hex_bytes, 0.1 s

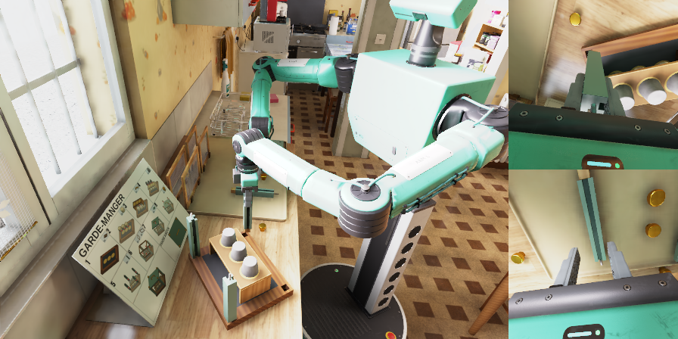R 42 722 1038, 1 100 -2, 10 2 99, 40. L 3 642 777, 1 100 0, 13 0 -99, 26. Base. Camera 837, 2 56 83, 100 -4 0

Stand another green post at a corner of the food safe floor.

8008058017FC8087FBA217EF7DD8118038036B0FF0800800800
